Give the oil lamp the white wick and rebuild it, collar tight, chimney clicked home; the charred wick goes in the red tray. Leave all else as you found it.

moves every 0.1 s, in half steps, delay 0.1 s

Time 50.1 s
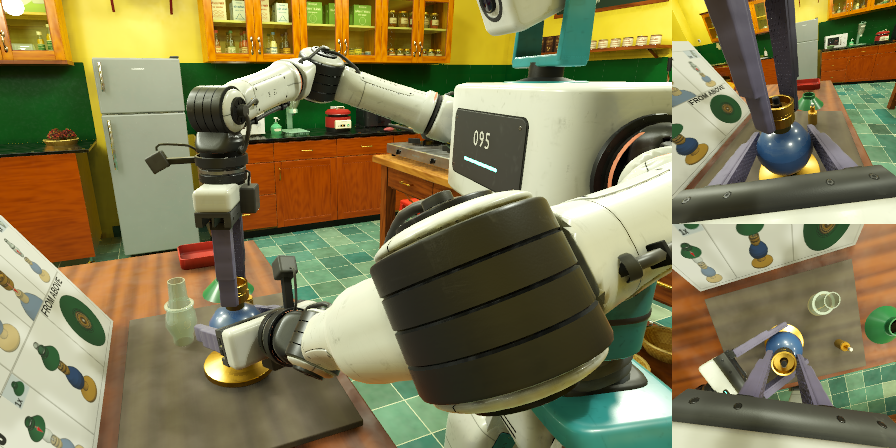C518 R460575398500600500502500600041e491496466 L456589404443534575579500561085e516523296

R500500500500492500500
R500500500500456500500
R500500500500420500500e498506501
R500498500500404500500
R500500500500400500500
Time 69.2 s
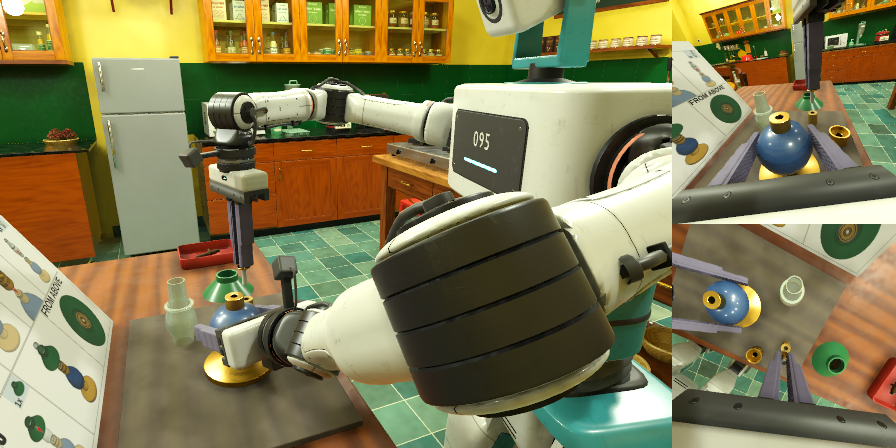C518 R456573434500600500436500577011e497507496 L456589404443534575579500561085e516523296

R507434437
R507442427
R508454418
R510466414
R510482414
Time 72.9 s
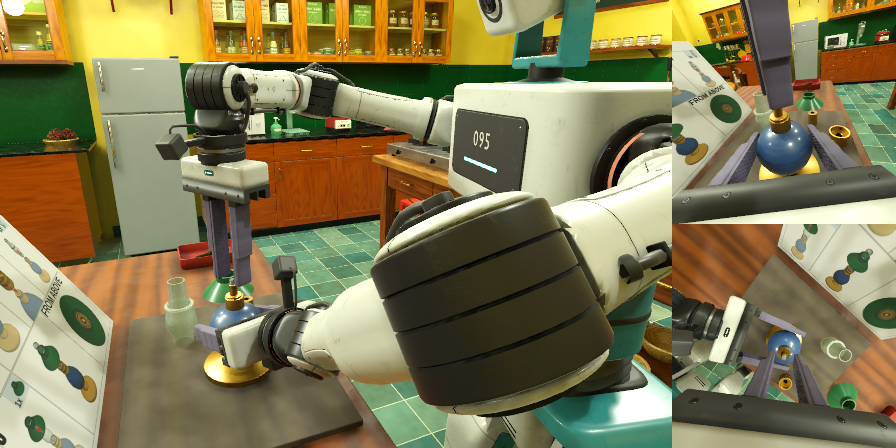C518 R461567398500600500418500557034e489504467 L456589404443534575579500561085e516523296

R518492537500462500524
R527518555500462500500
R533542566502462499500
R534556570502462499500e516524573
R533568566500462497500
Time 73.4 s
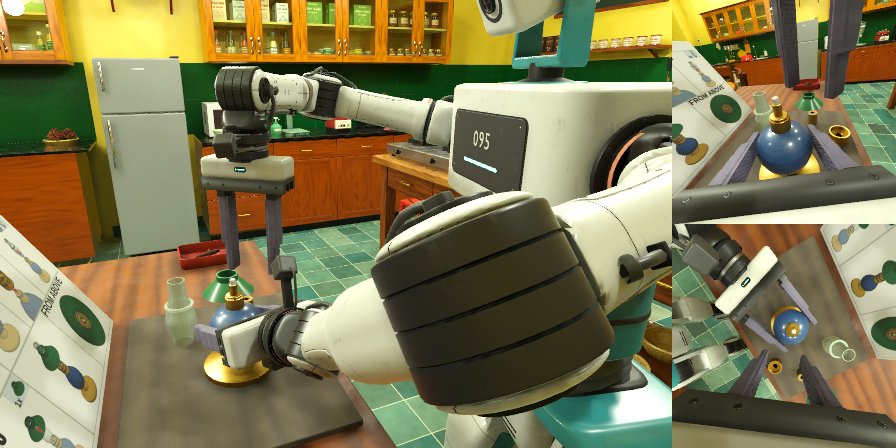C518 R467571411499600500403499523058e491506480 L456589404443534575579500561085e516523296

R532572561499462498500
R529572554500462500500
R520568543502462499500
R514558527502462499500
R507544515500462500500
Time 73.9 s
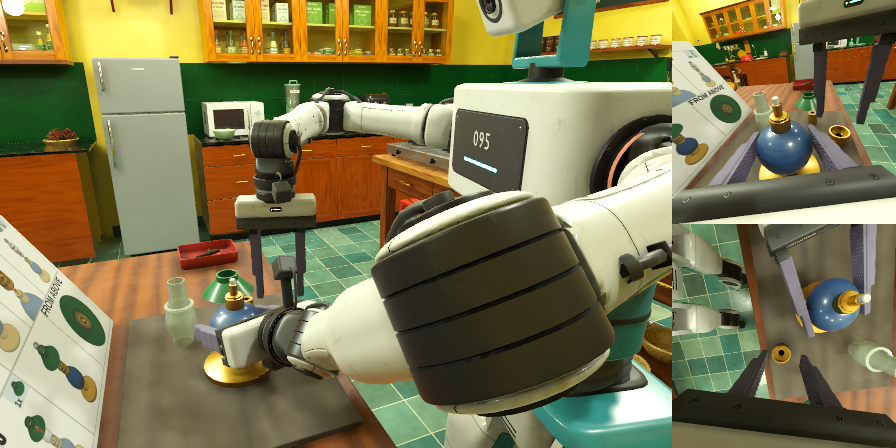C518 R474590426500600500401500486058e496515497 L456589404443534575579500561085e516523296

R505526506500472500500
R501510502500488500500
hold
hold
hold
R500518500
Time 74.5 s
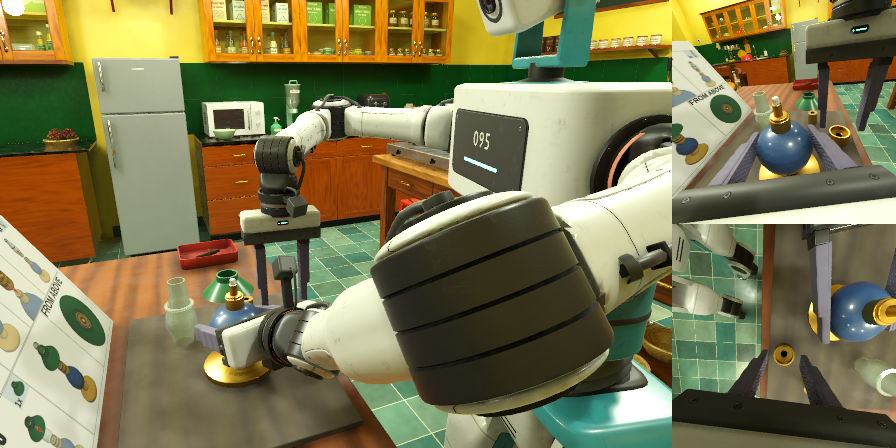C518 R475595427500600500405500470058e497519499 L456589404443534575579500561085e516523296

R500538500
R500544500
R500538500
R500522500
hold
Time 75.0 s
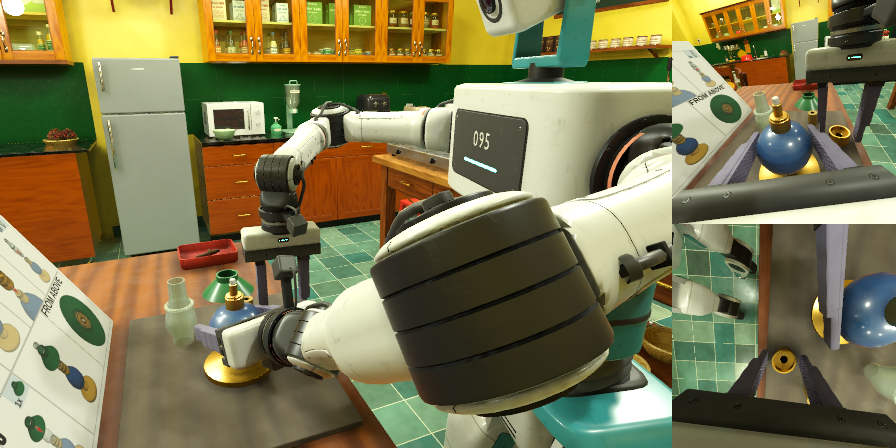C518 R475603427500600500405500470058e496523498 L456589404443534575579500561085e516523296

hold
R500498500500500500472
hold
hold
hold
hold
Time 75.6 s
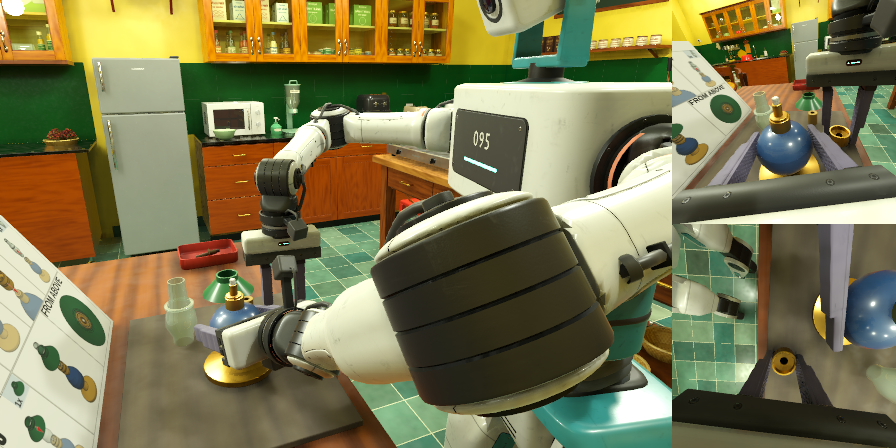C518 R475604427500600500405500470041e496523498 L456589404443534575579500561085e516523296

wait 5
R500490500e497488500
R500480500500496500500
R500470500500484500500
R499462498500470500500
R498460497502464499500
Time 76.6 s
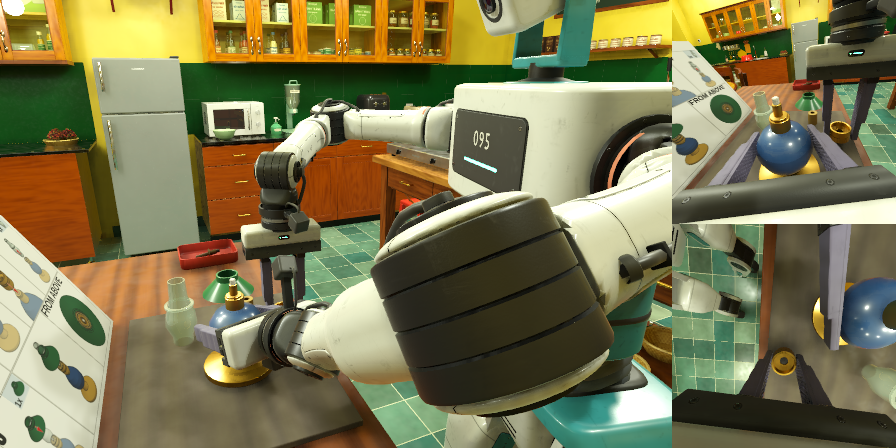C518 R475600427500600500406500465041e496520498 L456589404443534575579500561085e516523296

R496460495502464499500
R497460492500464500500
R494462489500464500500
R494464489500464500500
R493464488500464500500
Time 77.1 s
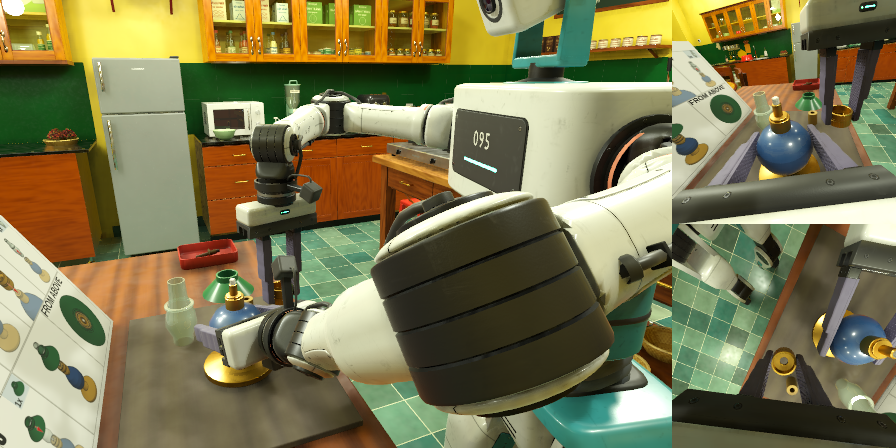C518 R474589425500600500424500435041e496516497 L456589404443534575579500561085e516523296

R493464485500464500500
R491464482500464500500
R491464482500466500500
R490466480500466500500
R489468479500464500500
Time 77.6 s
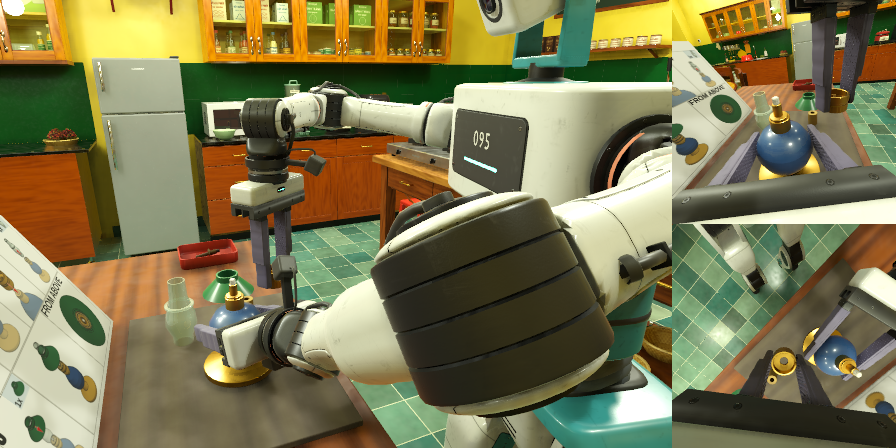C518 R472579421500600500450500413041e494512493 L456589404443534575579500561085e516523296

R489470479500464500500e493484478
R489470479500464500500e493480475
R488470474500464500500
R486472473500464500500
R486474473501464502500
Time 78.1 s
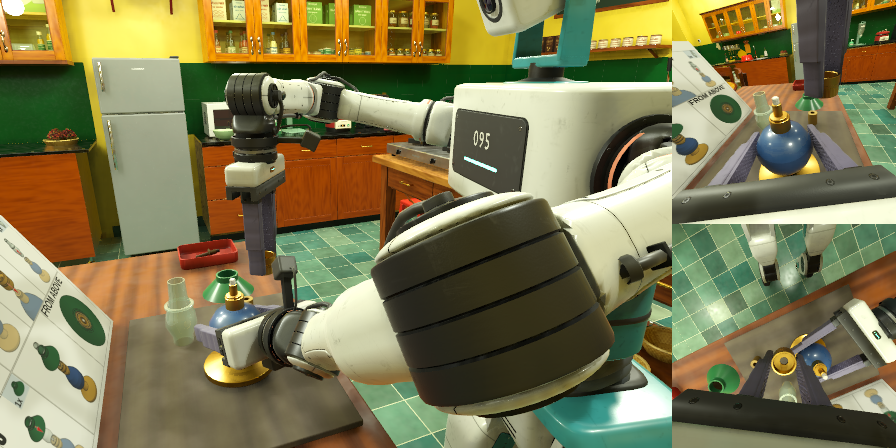C518 R469570415501600500483500401041e492508486 L456589404443534575579500561085e516523296

R486476473500464503500
R485478471498464501500
R484480469500464500500
R483484468500464500500
R483488468500464500500
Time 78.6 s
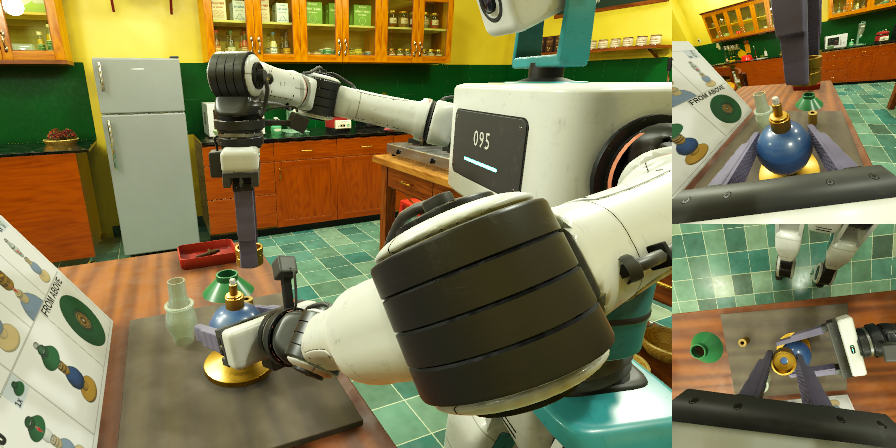C518 R464563406500600500521500402041e489506475 L456589404443534575579500561085e516523296

R483494468498464501500
R485508471500464503500
R489522479501464502500
R493528488500464500500
R498528497500468500500
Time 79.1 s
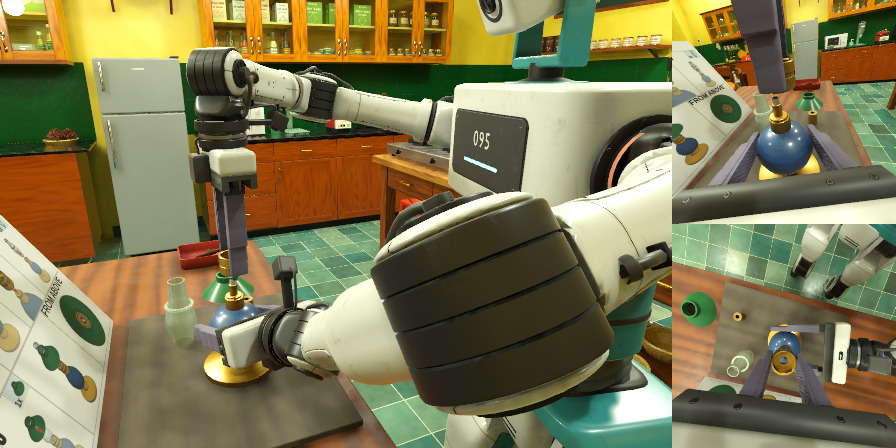C518 R461565398500600501554500416041e488508467 L456589404443534575579500561085e516523296

R500526500498480501500
R500520500
R500512500
hold
hold
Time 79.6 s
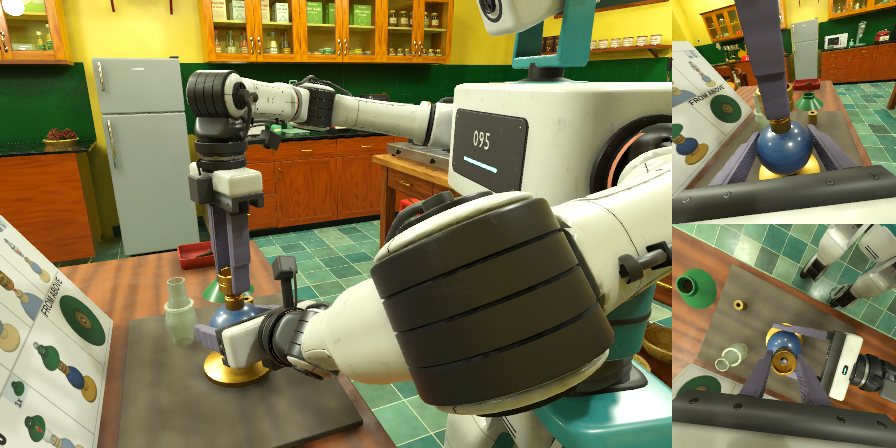C518 R460571398500600500564500423041e488510468 L456589404443534575579500561085e516523296

hold
R500506500502516499500
R500512500502532499500
R500514500500538500500
R500510500498538501500
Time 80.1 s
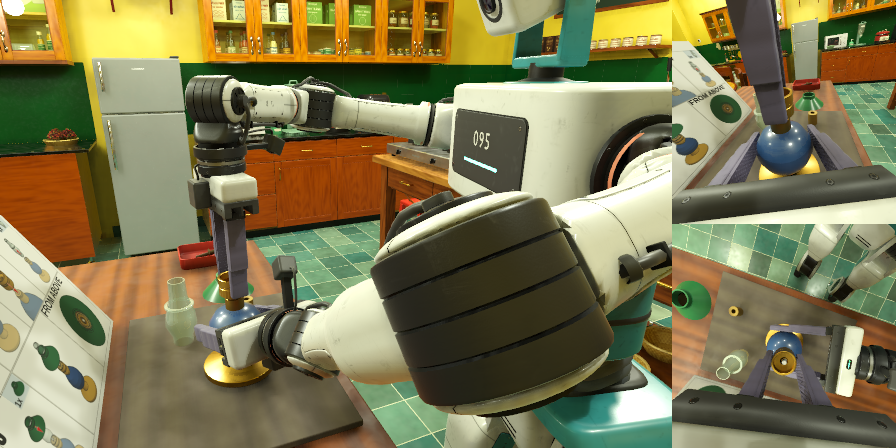C518 R460573398500600500551500414041e487511467 L456589404443534575579500561085e516523296

R500508500500538500500
R500506500500538500500
R500508500500538500500
R501504502500542500500
R501502502500564500500e502488503
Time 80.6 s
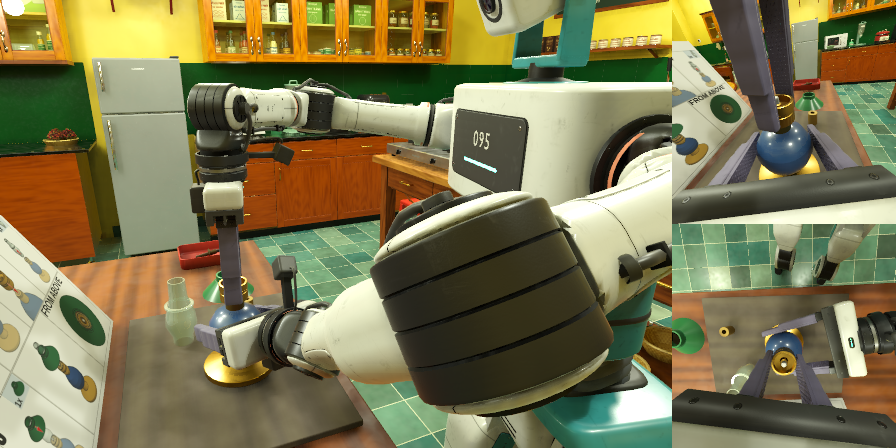C518 R461574398500600500516500401041e487512468 L456589404443534575579500561085e516523296

R501502502499588498500
R501502502499598498500
R501502502500600500500
R500500503500602500500
R500500503500602500500
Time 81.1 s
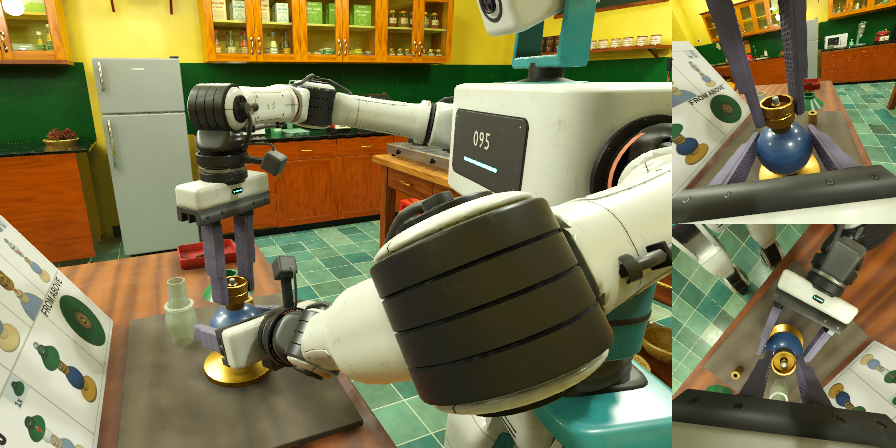C518 R461575398500600500429500430041e488509468 L456589404443534575579500561085e516523296

R500500503500602500500
R501500502500600500500
R501500502500600500500
R501500502500602500500
R501500502500602500500e503486500
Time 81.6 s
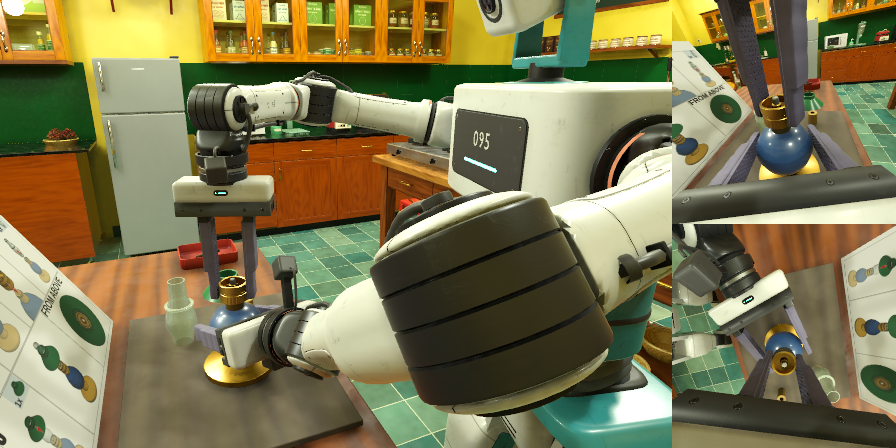C518 R460575398500600500400500509041e488508468 L456589404443534575579500561085e516523296

R501500502500600500500
R501500502500600500500
R501500502500602500500
R501500502500602500500
R501500502500600500500
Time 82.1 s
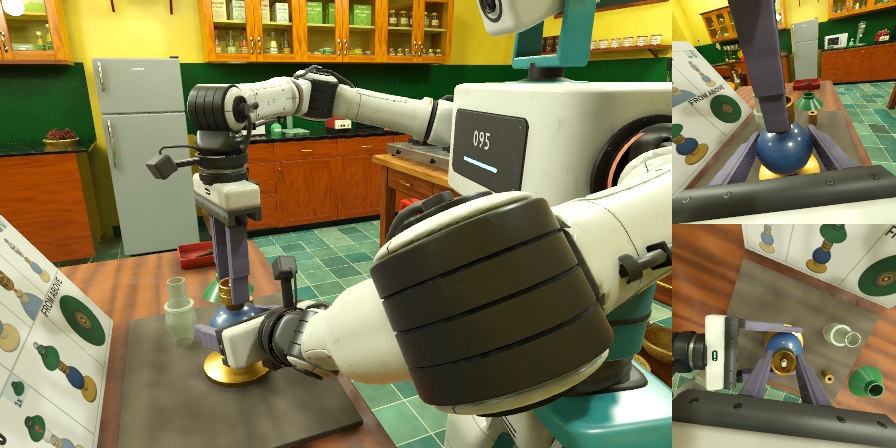C518 R460575398500600500451500587041e489505468 L456589404443534575579500561085e516523296

R501500502500600500500
R501500502500602500500e503484498
R501500502499602498500
R501500502499600498500
R501500502500600500500
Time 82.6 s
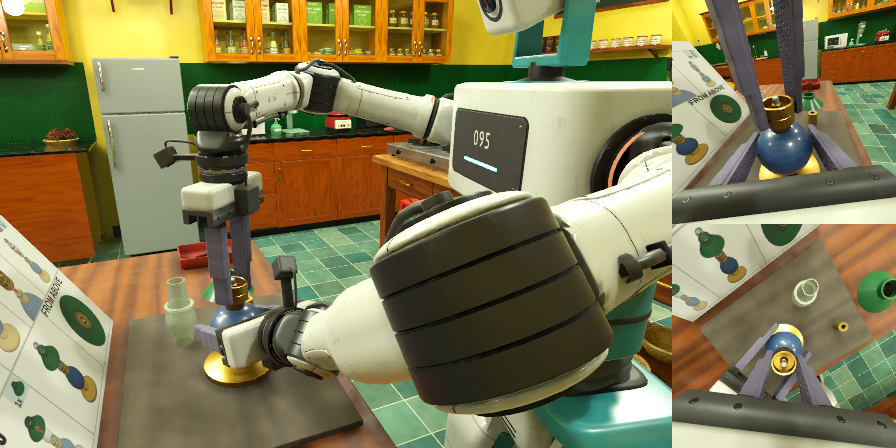C518 R461575398500600500543500590041e489502467 L456589404443534575579500561085e516523296

R501500502502602499500
R501500502502602499500
R500500503500594500500
R501500502500558500500
R501500502500520500500
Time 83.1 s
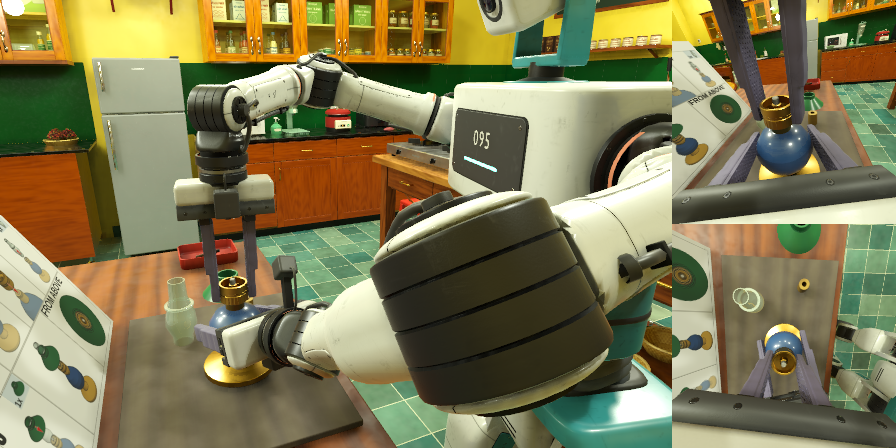C518 R460575398500600500597500522040e490499467 L456589404443534575579500561085e516523296

hold
hold
R501500502500500500514
R501500502500500500513
hold
R500500500500498500500
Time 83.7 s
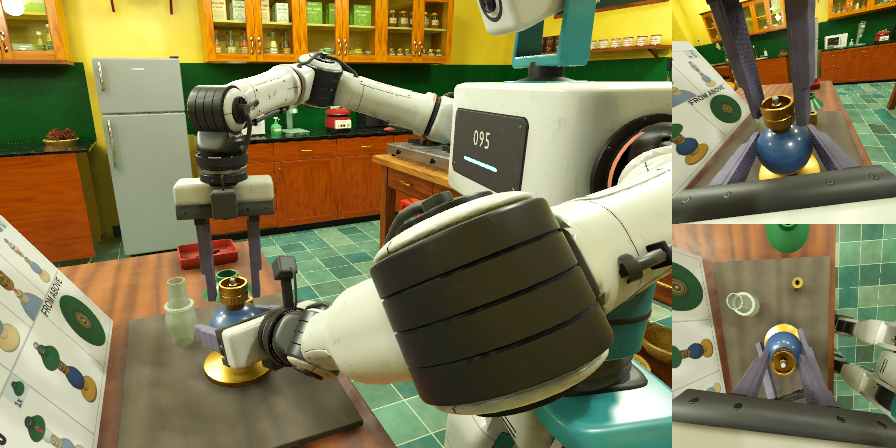C518 R461575398500600500598500518054e490499467 L456589404443534575579500561085e516523296

R497500500500474500500
R499500498500432500500e500504500
R500500500500402500500
R500500500500394500500
R500500500500394500500
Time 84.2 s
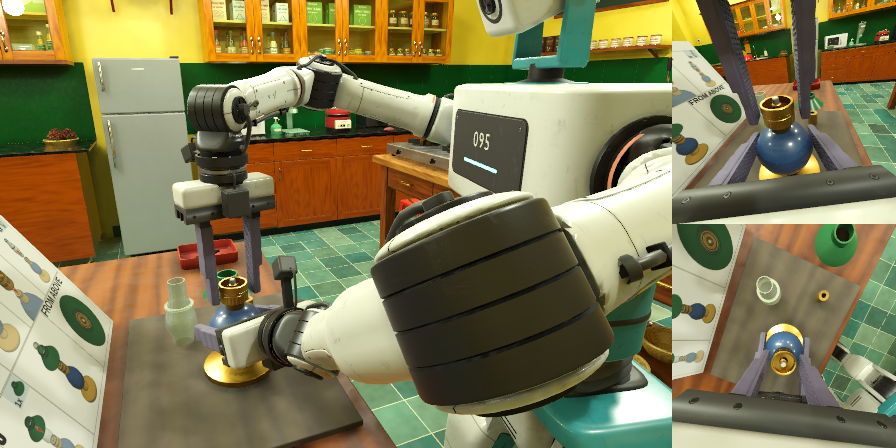C518 R461575398500600500574500567053e490500467 L456589404443534575579500561085e516523296

R500500500500394500500
R500500500500392500500
R500500500500392500500
R500500500500394500500
R500500500500394500500
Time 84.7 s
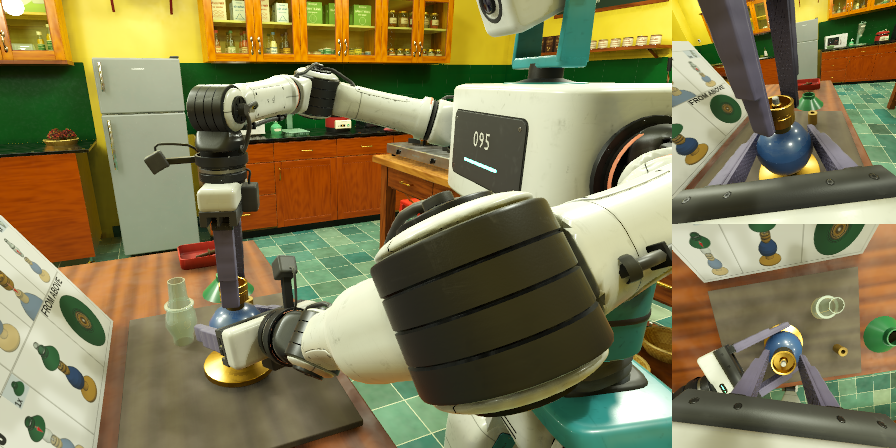C518 R461575398500600500482500598053e489504467 L456589404443534575579500561085e516523296

R500500500498392501500e498502501
R500500500500392500500
R500500500500394500500
R500502500500394500500
R500500500500394500500
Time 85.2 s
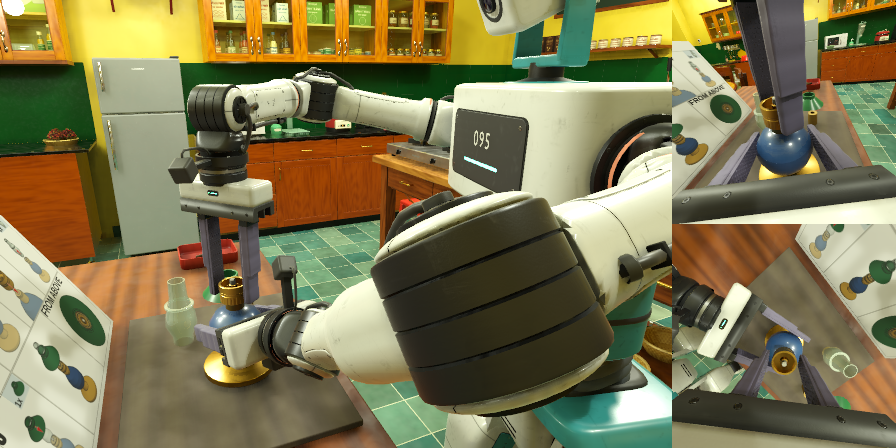C518 R461575398500600500407500536053e488506468 L456589404443534575579500561085e516523296

R500500500500394500500
R500500500500392500500
R500500500500392500500
R500500500500394500500
R500500500500394500500
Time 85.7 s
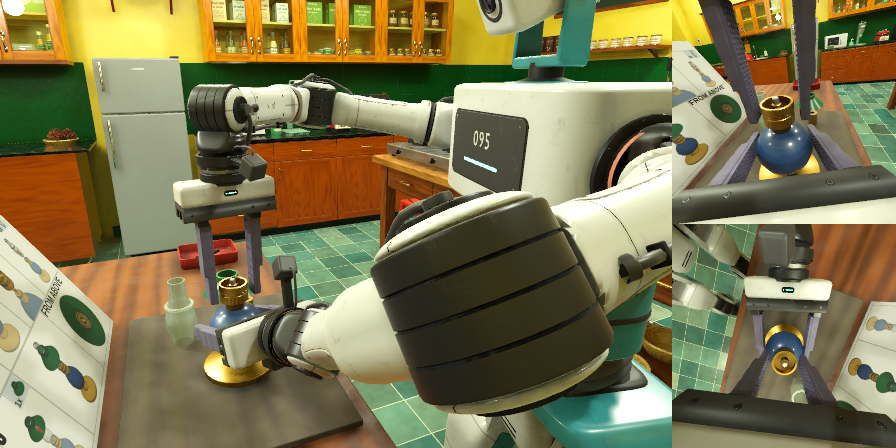C518 R461575398500600500420500439053e488509468 L456589404443534575579500561085e516523296

R500500500500394500500
R500500500500394500500
R500500500500392500500
R500500500501392502500e499498496
R500500500501394502500
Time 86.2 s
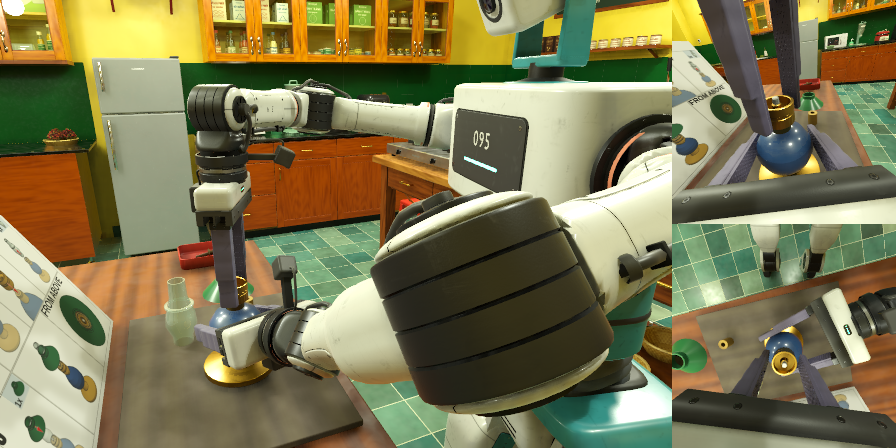C518 R461575398500600500510500400053e487512468 L456589404443534575579500561085e516523296

R500500500500394500500
R500502500500418500500
R498502501500460500500
R500500500
hold
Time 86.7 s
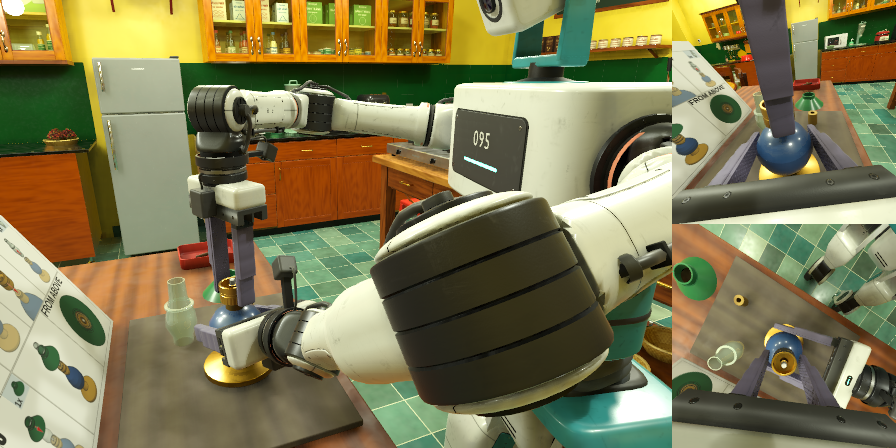C518 R461575398500600500571500429053e487512468 L456589404443534575579500561085e516523296

R500498500500502500476
hold
R500500500
hold
hold
hold
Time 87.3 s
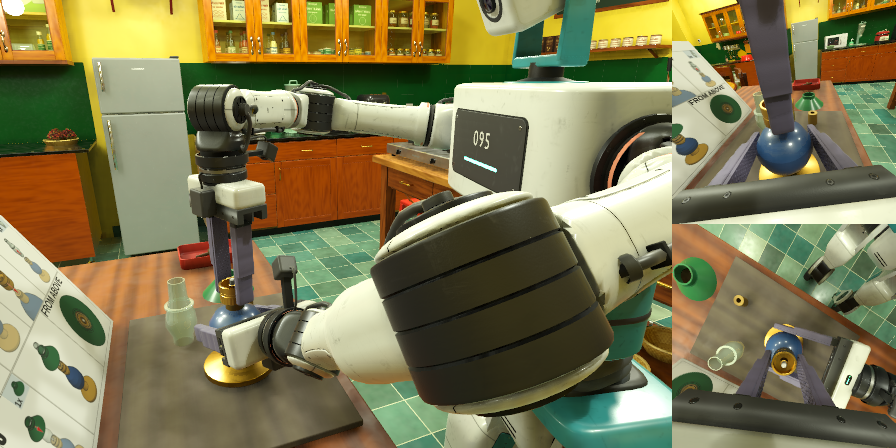C518 R461575398500600500570500429041e487512468 L456589404443534575579500561085e516523296

hold
hold
R500500500500524500500
R500500500500566500500
R500500500500596500500
R498500501500606500500
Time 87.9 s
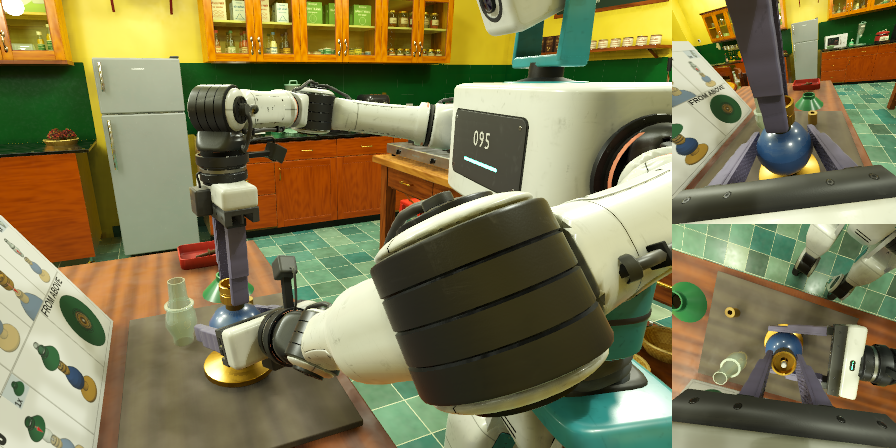C518 R461575398500600500534500406041e487512468 L456589404443534575579500561085e516523296

R498500501500608500500
R498500501502608499500e503488500
R498500501500606500500
R498500501500606500500
R501500502500608500500
